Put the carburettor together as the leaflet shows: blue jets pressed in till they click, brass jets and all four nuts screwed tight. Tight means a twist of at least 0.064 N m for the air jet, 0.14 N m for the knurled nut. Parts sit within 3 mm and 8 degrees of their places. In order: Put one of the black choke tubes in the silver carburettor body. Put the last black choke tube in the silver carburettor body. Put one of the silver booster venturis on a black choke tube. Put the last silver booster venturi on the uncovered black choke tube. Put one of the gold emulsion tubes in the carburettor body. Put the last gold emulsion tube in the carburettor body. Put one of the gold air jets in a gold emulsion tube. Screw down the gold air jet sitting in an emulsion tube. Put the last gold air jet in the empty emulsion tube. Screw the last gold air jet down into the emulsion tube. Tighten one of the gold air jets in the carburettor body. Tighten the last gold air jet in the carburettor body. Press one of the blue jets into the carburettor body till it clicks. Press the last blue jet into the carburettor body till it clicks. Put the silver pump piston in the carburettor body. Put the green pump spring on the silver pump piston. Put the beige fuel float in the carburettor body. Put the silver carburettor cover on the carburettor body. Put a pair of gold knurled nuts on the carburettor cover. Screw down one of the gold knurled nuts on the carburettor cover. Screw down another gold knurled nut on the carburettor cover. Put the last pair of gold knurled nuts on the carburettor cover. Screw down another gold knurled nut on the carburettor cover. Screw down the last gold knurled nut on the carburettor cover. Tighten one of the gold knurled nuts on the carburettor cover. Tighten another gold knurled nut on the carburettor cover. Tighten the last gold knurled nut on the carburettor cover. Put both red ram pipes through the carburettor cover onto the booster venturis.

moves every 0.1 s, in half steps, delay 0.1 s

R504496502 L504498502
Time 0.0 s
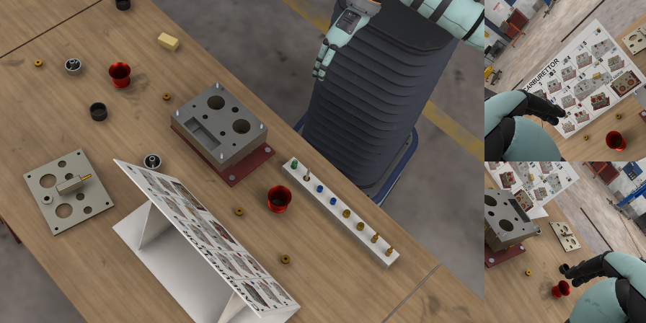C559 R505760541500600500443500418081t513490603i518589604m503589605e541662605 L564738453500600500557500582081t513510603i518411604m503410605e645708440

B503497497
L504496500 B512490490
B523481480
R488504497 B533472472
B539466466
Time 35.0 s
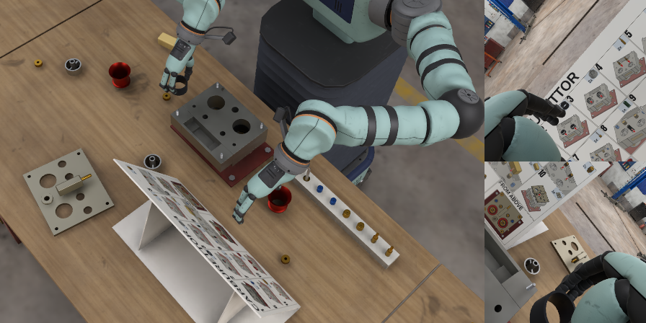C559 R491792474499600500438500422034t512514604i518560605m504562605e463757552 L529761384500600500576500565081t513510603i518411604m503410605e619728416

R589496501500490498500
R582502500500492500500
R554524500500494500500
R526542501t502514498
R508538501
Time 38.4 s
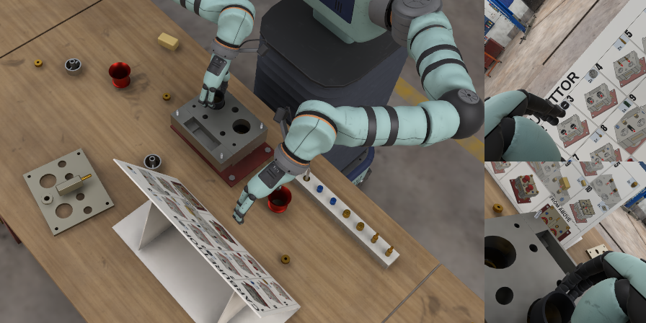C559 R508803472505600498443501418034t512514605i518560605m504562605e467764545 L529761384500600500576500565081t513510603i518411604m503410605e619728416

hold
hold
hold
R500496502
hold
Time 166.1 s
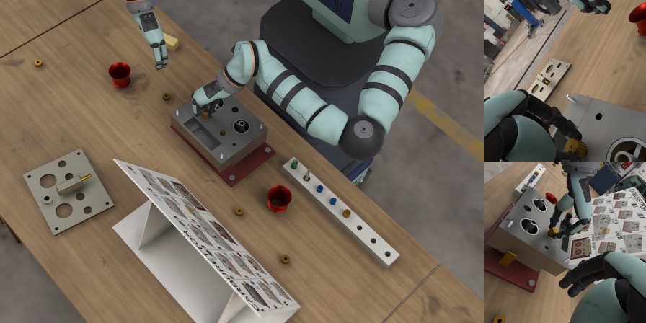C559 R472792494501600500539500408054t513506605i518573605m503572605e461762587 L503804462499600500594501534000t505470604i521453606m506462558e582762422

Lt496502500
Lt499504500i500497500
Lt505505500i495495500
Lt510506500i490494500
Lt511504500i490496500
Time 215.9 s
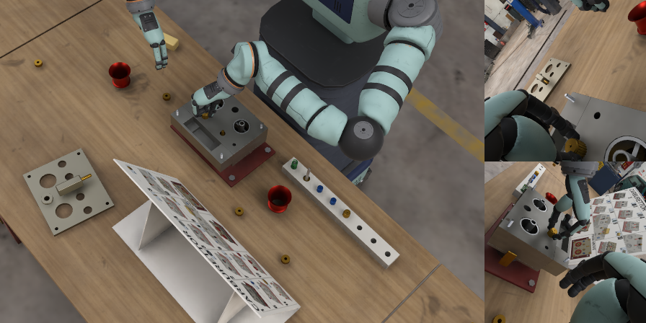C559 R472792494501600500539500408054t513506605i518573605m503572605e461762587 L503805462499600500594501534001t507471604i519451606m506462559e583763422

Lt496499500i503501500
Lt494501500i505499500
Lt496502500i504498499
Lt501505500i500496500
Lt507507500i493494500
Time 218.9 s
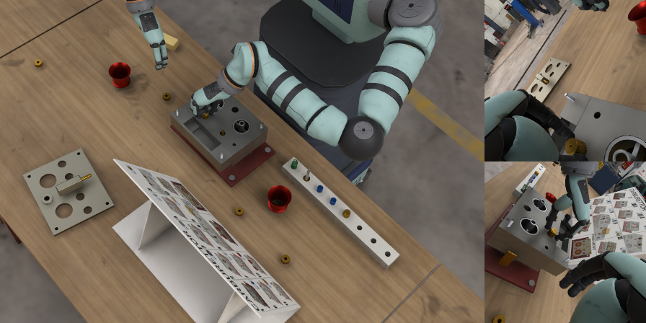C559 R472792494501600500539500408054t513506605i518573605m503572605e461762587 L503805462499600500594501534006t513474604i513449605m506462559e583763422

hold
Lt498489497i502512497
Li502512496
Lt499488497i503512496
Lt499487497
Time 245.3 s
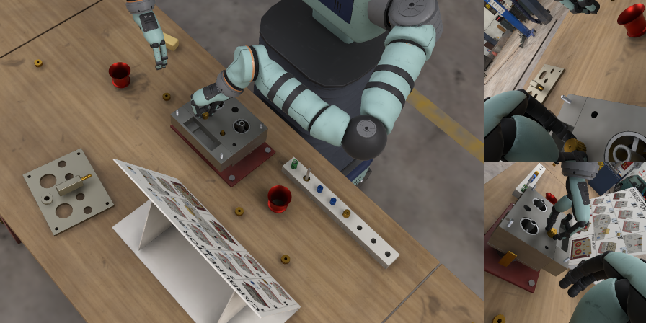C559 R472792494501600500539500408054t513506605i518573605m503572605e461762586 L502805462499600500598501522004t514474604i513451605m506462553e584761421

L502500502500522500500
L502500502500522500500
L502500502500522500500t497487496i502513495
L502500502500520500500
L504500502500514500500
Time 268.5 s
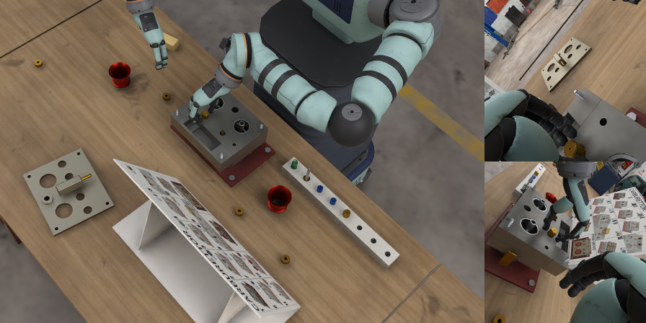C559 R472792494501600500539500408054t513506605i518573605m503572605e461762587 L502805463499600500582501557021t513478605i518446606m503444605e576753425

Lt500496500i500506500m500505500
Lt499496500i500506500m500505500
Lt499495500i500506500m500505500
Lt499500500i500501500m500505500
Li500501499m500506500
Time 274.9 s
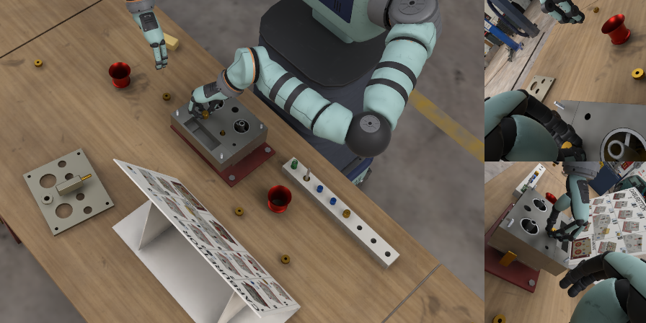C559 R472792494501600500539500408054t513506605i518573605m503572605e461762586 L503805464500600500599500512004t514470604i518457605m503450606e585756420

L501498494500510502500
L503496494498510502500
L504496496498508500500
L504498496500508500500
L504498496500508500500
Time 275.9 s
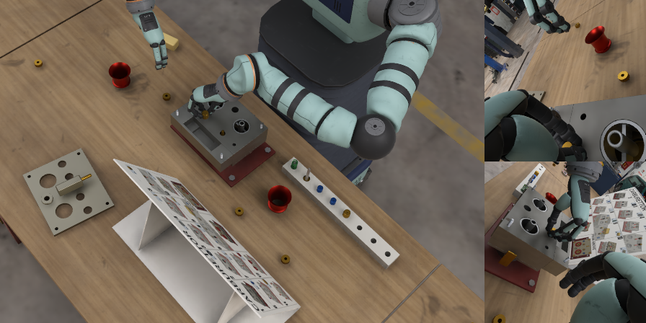C559 R472792494501600500539500408054t513506605i518573605m503572605e461762586 L503805464499600500600501495003t515469604i518456605m503451605e587757419

L502498496500510500500
L504498496500510500500
L503498494500508500500t498484493i499511495
L503498494500508500500
L504496496500508500500
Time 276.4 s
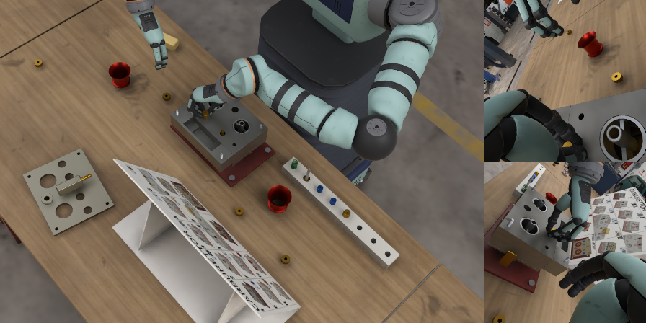C559 R472792494501600500539500408054t513506605i518573605m503572605e461762586 L503805463500600500599500486003t516469604i519456605m503451605e588757419

L504496496500510500500
L502496496500510500500t496484494i498510496
L504496498500508500500
L504496498498508500500
L502496498500508500500
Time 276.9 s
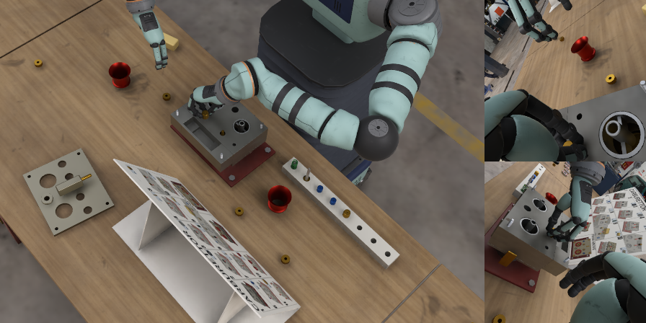C559 R472792494501600500539500408054t513506605i518573605m503572605e461762586 L503805463500600500598500478002t517468604i520457605m503451605e588757419

hold
L502496498500504500500t494485493i497508496
hold
L502496498500502500500
L502496498500504502500
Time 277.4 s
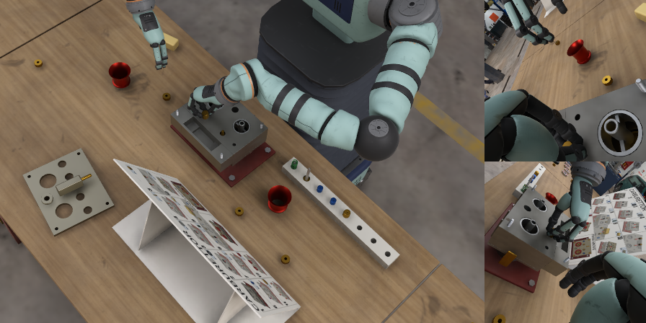C559 R472792494501600500539500408054t513506605i518573605m503572605e461762586 L503805463500600500597500475002t516468604i519457605m503450605e588757419

hold
L502496496
Lt494486494i498509496
hold
hold
hold
hold
hold
Lt493486494m501509496
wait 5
Lt492486494
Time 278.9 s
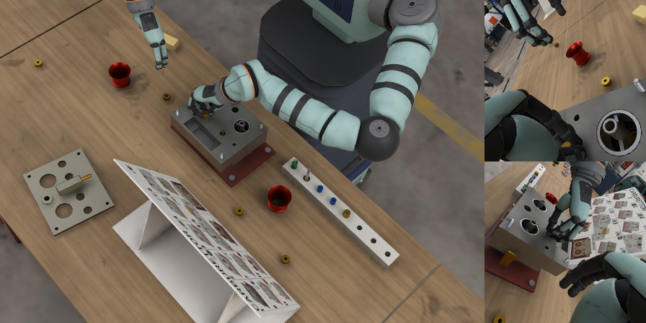C559 R472792494501600500539500408054t513506605i518573605m503572605e461762586 L503805464499600501596501474002t515469604i518458605m503450605e589757419

hold
hold
hold
L502496496498500500500
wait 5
L501496494500504500500t493481491i498511495m501511495
L501496494500510500500t493480491
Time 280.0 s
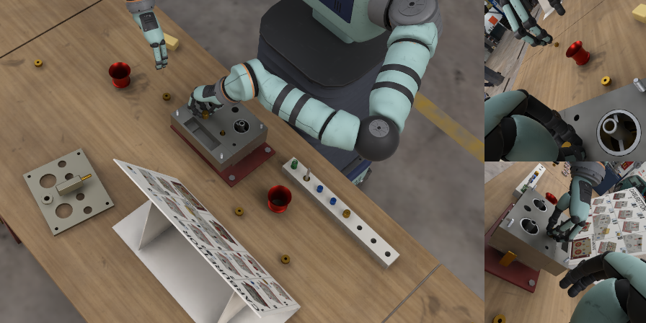C559 R472792494501600500539500408054t513506605i518573605m503572605e461762586 L503805464499600500596501473002t515468604i517458605m502450606e588757419

L501496494500512500500i499513493
L501496488498510500500t503479490i501514492m502510495
L501496488498510500500
L501496490500512500500
L501496494500512500500t499479490i498511495m500512495
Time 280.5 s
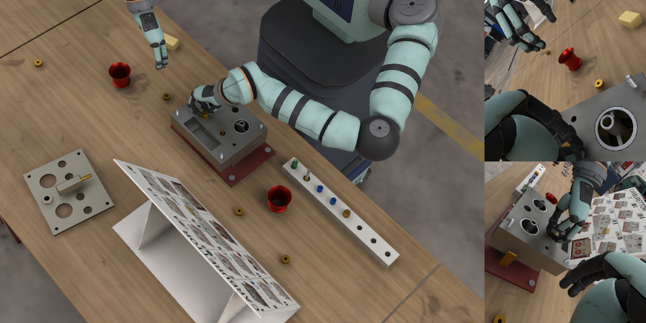C559 R472792494501600500539500408054t513506605i518573605m503572605e461762586 L503805463500600500592501462000t516468603i519461603m504449606e589757419

L503496494500510500500m500512495
L501496494500510500500
L501496494498512500500t499480491i499512494
L501496492498512500500i499512494m501513495
L499496492500510500500m501513494
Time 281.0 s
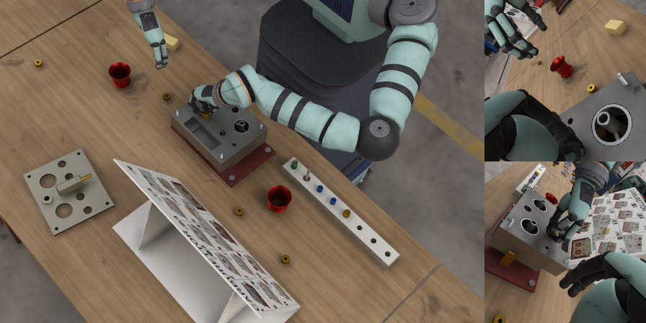C559 R472792495501600500539500408054t513506605i518573605m503572605e461762586 L504805464500600500588500452000t516465603i517461604m503450606e588758419

L499498492500510500500
L501498494498510502500
L499498492498510502500
L499498492500510500500
Lt499479490i499513493m502512495
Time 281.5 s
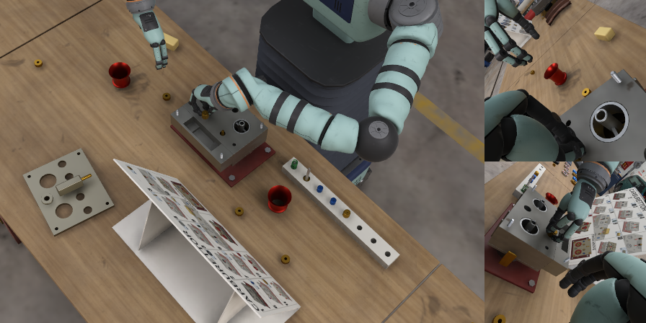C559 R472792495501600500539500408054t513506605i518573605m503572605e461762586 L504805464499600501582501443000t517465603i517461604m502451606e588759419

L499498492498502500500
hold
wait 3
L499498494500500500500
hold
hold
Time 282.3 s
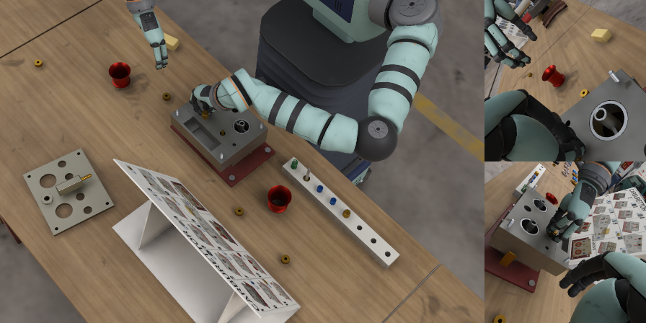C559 R472792494501600500539500408054t513506605i518573605m503572605e461762586 L503805464500600501582501442000t517465603i517461604m504451606e588759419

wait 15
L502498500500500500500
hold
L502498498
hold
L502496502
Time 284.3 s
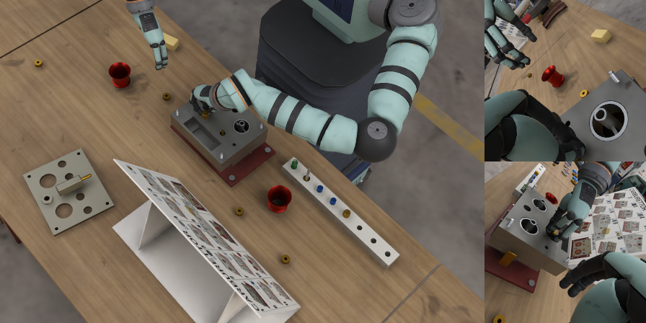C559 R472792494501600500539500408054t513506605i518573605m503572605e461762586 L503805464500600501582501442000t517465603i517461604m504451606e588759419

hold
hold
L504498500
L502496502
L502496502
hold
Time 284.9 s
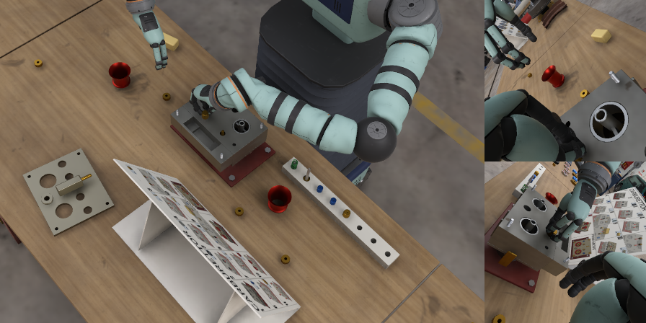C559 R472792494501600500539500408054t513506605i518573605m503572605e461762587 L503805464500600501582501442000t517466603i517462604m504451606e588759419

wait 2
Lt498486494i500506497m500506496
Lt496502499i501491501m499496499
Lt495515501i501481502m499489499
Lt495518501m500488499
Lt496518501i499483501m500490500
L502498500t498509500m500495500
Lt500502500m500499500
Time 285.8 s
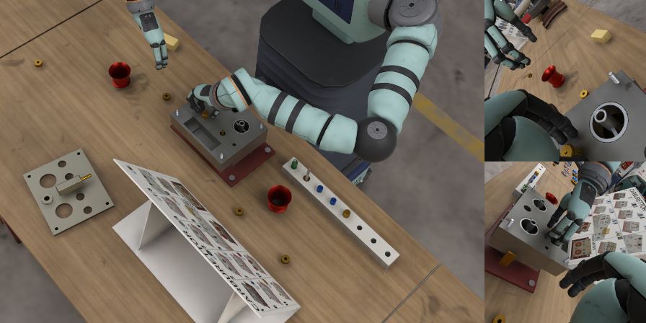C559 R472792494501600500539500408054t513506605i518573605m503572605e461762587 L503805464500600501582501442030t513483604i518442606m504439605e588759419

Li500498500
hold
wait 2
L502490496
L501480490
L501466492
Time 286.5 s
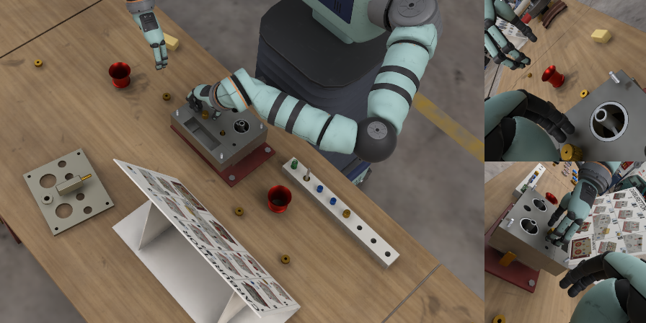C559 R472792494501600500539500408054t513506605i518573605m503572605e461762587 L503804463500600501582501442032t513483604i518439605m503438605e588758419

L506454495498498500500
L517450494498494500500
L533456487500486500500
L553474472500478500500
L570492461500470500500
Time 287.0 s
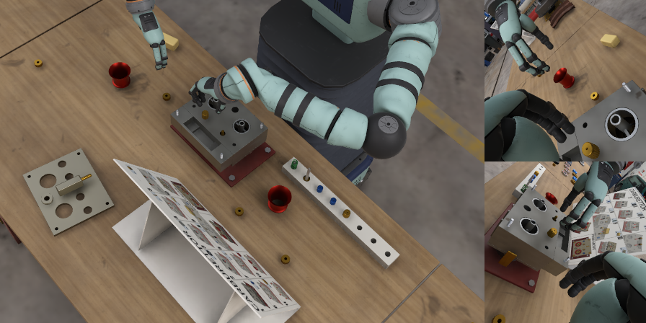C559 R472792494501600500539500408054t513506605i518573605m503572605e461762587 L508793460499600500586500449032t513483604i518438605m503439605e596750416

L578498454502466500500
L579500452502466500500
L583502451500466500500
L583502451500464498500
L581500451500464498500
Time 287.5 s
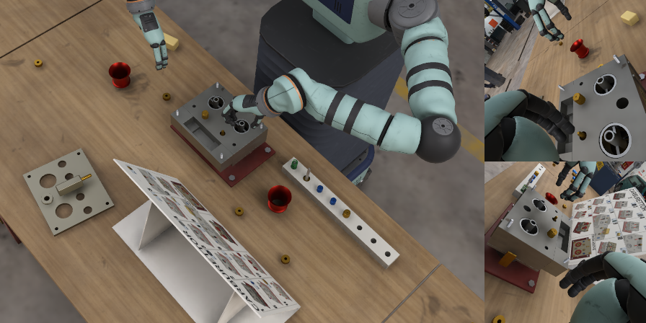C559 R472792494501600500539500408054t513506605i518573605m503572605e461762587 L529793447499600500598501479032t513483604i518438605m503439605e623744414

L579498452500464498500
L577498450500466498500
L577500450500466500500
L577502452500464500500
L577502452500464498500
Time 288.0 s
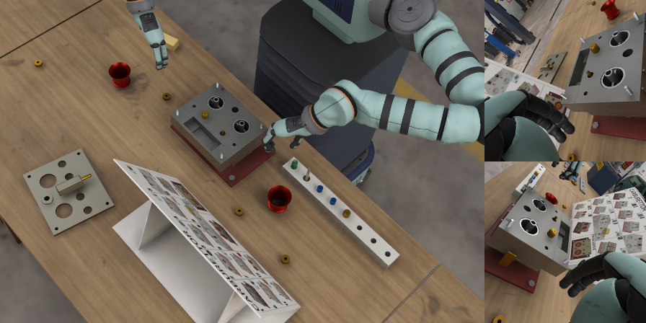C559 R472792494501600500539500408054t513506605i518573605m503572605e461762586 L551794433498600500599502513032t513483604i518438605m503439605e647735422

L579502450500466498500
L579504450500466500500
L579502450500464500500
L579502452500464498500
L574504454500466498500
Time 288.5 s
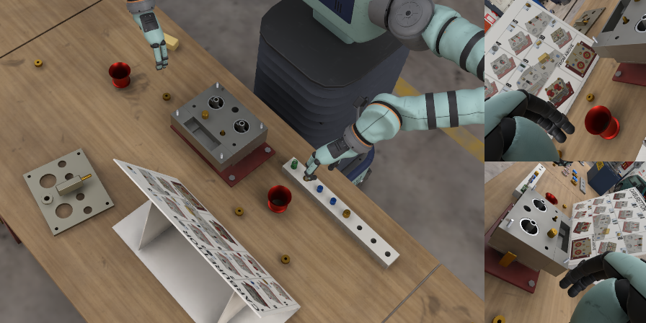C559 R472792494501600500539500408054t513506605i518573605m503572605e461762586 L572795419499600500589501545032t513483604i518438605m503439605e663722436

L566508459500468498500
L551522469498476498500
L536536478498484500500
L521546488500492500500
L508552497
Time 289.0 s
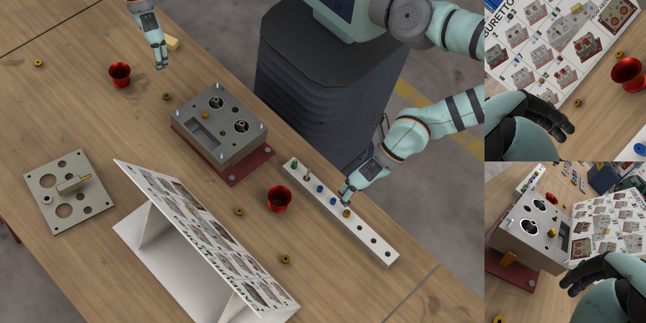C559 R472792494501600500539500408054t513506605i518573605m503572605e461762586 L586802409499600499577501564032t513483604i518438605m503439605e665720439

L504550502
L502540502
L500530504
L498520504
L500512502
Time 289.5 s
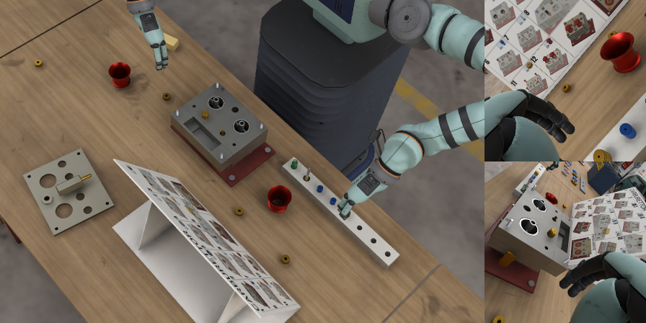C559 R472792494501600500539500408054t513506605i518573605m503572605e461762586 L586814409499600500577501564032t513483604i518438605m503439605e663726434

L502506502
L502502502
hold
hold
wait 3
L498496504
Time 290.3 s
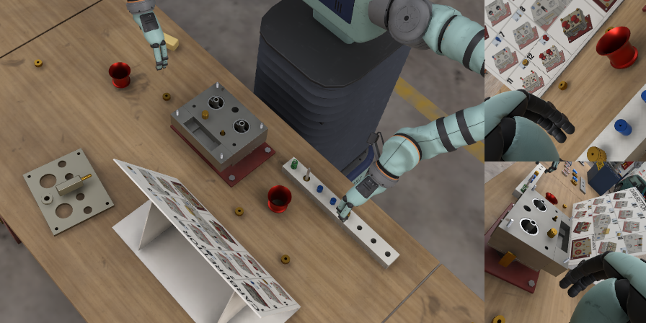C559 R472792494501600500539500408054t513506605i518573605m503572605e461762586 L587816409499600499577501564032t513483604i518438605m503439605e662726434

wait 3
Li500499500
Lt500506501i499492501m500507497
Lt500516501i498482501m501518483
Lt500523500i496479500m501524467
Lt500522498i496480497m501517463
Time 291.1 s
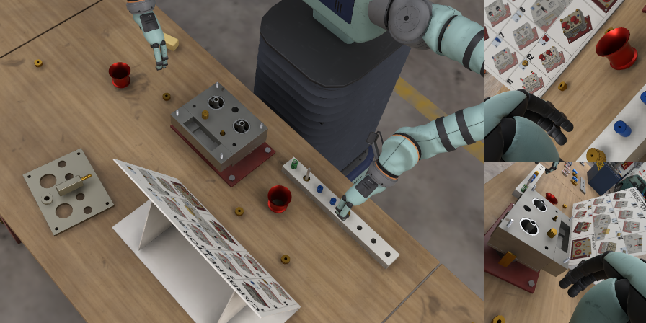C559 R472792494501600500539500408054t513506605i518573605m503572605e461762586 L586816409499600499577501564041t513492606i516426607m504451595e662727434

Li498488497m500508476
Li498494498m501500489
Lm501500496
hold
L502502504t500495501i500505501
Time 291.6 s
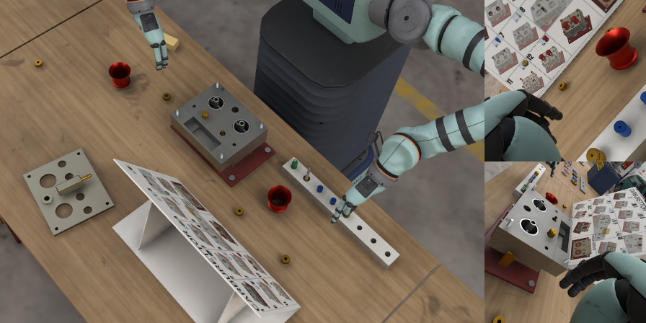C559 R472792494501600500539500408054t513506605i518573605m503572605e461762586 L586816409499600499577501564061t512510603i512411604m505463563e662727434

L502508504t500489501i500511501m500500499
L501514506t500487501i500511501
L499518508t500487500i500512500
L499520508t500489500i500513500
L500520504t500488500i500513500
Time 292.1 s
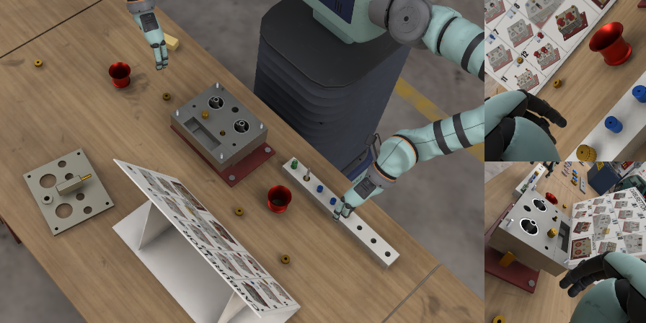C559 R472792494501600500539500408054t513506605i518573605m503572605e461762586 L586821411499600500577501564036t513494605i513428605m505463562e661730432

L500516502t500487500i500512500
L500508500t500493500i500505500
L500502500t500502500i500501500
L500500502t500499500i500502500
Lt501496499i501506499
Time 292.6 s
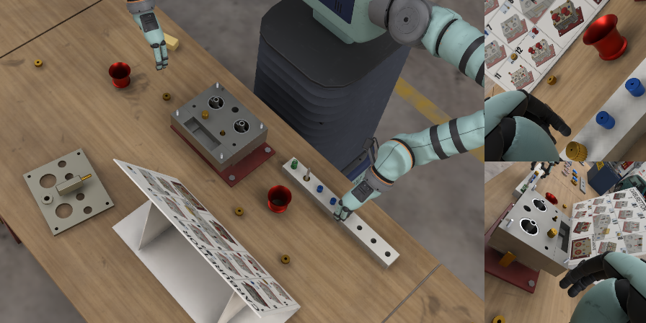C559 R472792494501600500539500408054t513506605i518573605m503572605e461762586 L586824410499600499577501564023t513486605i513437605m505463562e660732430

Lt501484497i502515497m500500498
Lt500497500i500501500m499500500
Lt500498500i500501500m500501500
L504498500i499498502m500500501
Lt499498501i499502501
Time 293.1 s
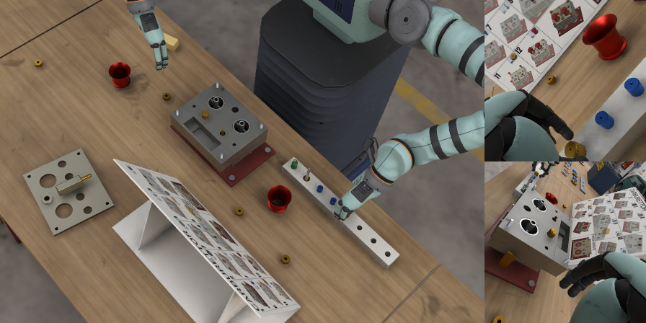C559 R472792494501600500539500408054t513506605i518573605m503572605e461762586 L586824410499600499577501564012t513478604i513444605m505464562e660732430

L502498502
Lt500496500i500505500
Lt500495500i500505500
Lt500495500i500506500
Lt500499500i501506500
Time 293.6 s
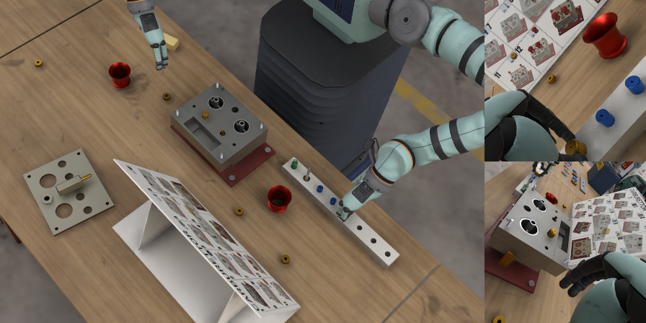C559 R472792494501600500539500408054t513506605i518573605m503572605e461762586 L586824410499600499577501564006t512475605i513448606m505463562e660732430

Lt501496499i501505499
Lt501491497i501509497m500500498
Lt502486495i502511495m500500497
Lt501487496
Lt501486496i502513495m500500497
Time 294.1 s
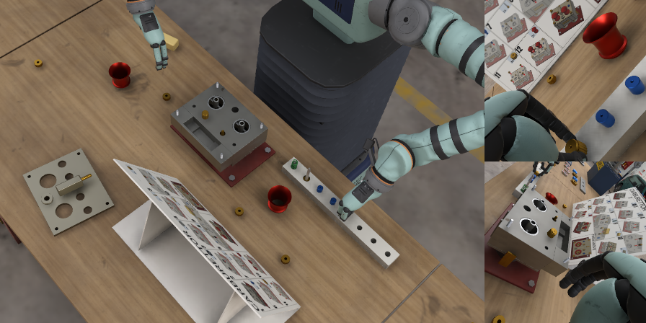C559 R472792494501600500539500408054t513506605i518573605m503572605e461762586 L586824410499600499577501564004t513473604i513450605m505463560e660732430

Lt500487497
Lm500500497
L502492502
L502484502
L500478502t501487496m500500498
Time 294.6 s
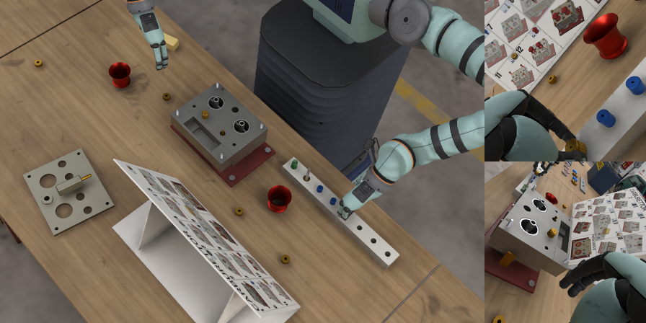C559 R472792494501600500539500408054t513506605i518573605m503572605e461762586 L586822410499600499577501564004t513473605i513450605m505463557e661731431

L500474502
L500468502
L498462504m500500498
L500452502
L504436500
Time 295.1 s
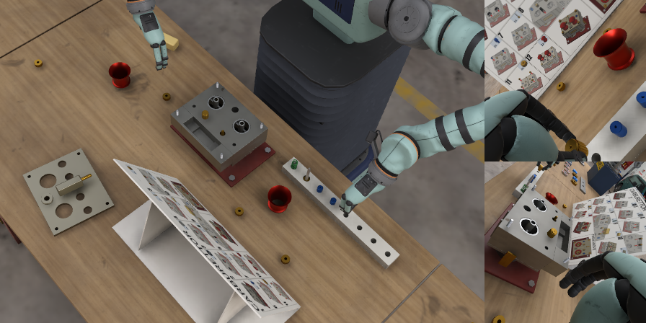C559 R472792494501600500539500408054t513506605i518573605m503572605e461762586 L586813410499600499577501564004t513473605i513450605m506463554e663725435

L498418504
L487406511e517472532
L464416520500502500500
L439442528500506500500
L422470538500510500500
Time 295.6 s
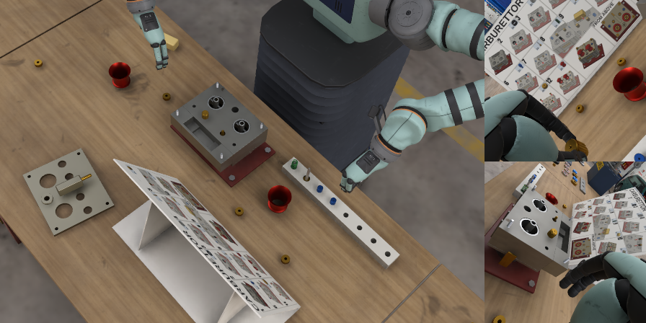C559 R472792494501600500539500408054t513506605i518573605m503572605e461762586 L579793414500600499578501563004t513473605i513450605m506463554e665720439

L414490543500510500500
L412496547500508500500
L413492551500508502500
L415492553500510502500
L415498553500510500500
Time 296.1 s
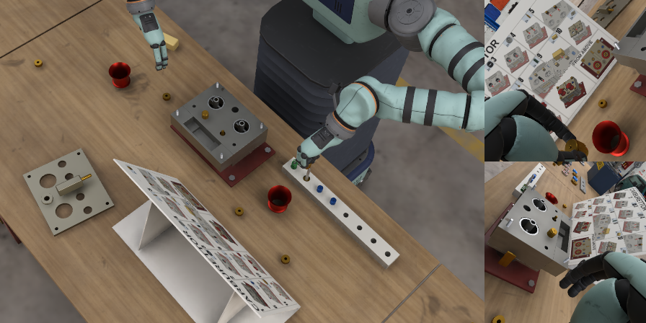C559 R472792494501600500539500408054t513506605i518573605m503572605e461762586 L555791427500600500583501555004t513473605i513450605m506463554e646735421

L413502551500508500500e389544457
L411500551500508502500
L411500551500510502500
L415500553500510502500
L423498548500508502500
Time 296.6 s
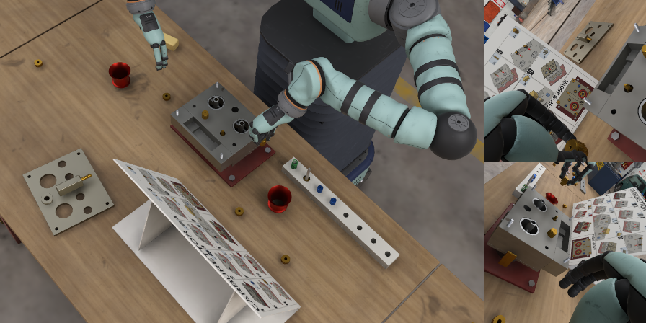C559 R472792494501600500539500408054t513506605i518573605m503572605e461762586 L530792441500600500588500548004t513473605i513451605m506463554e615745413

L430498543500508500500
L440498538500508500500
L449498531500506502500
L462506520
L479516512500502502500
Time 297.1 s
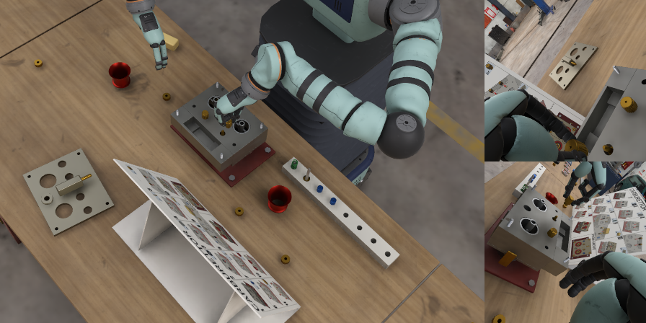C559 R472792494501600500539500408054t513506605i518573605m503572605e461762587 L514793450500600500590500543004t513473605i513451605m506463554e596748416

L491520507
L498520500
L504516500
L506508501
L504504502
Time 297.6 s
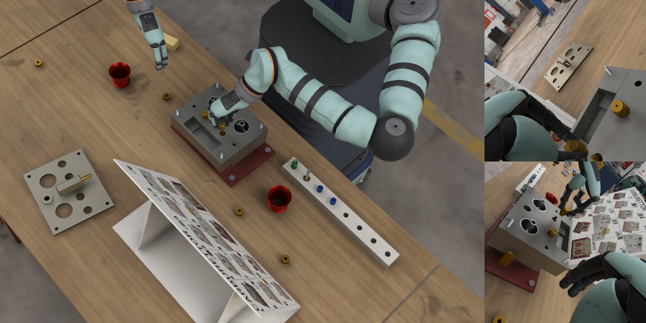C559 R472792494501600500539500408054t513506605i518573605m503572605e461762587 L513798451500600500591500542004t513473605i513451605m506463554e595752417

hold
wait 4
L504496500
hold
hold
hold
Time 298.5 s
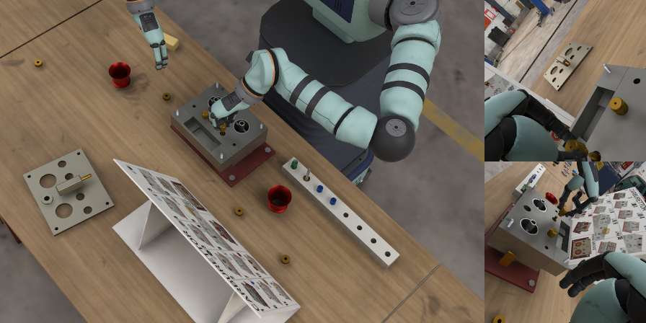C559 R472792494501600500539500408054t513506605i518573605m503572605e461762587 L513799451500600500591500542004t513473605i513451605m506463554e595753416

L502498502
L505500506
L505502506
L502504504
L502504504
L502504502t501487495i502512496m500499499
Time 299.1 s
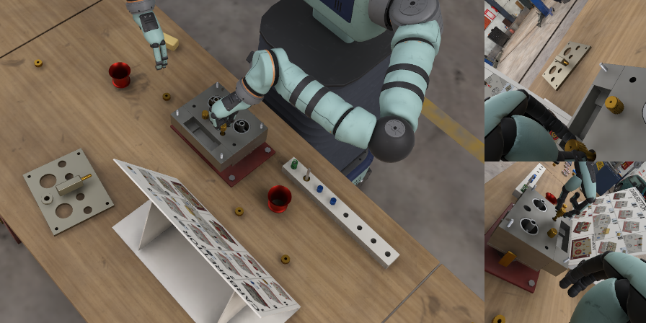C559 R472792494501600500539500408054t513506605i518573605m503572605e461762587 L513800452500600500591500542004t513473605i513451605m506463554e595753417

L502506500
L502506500
L502504500
L502504500
L502506502
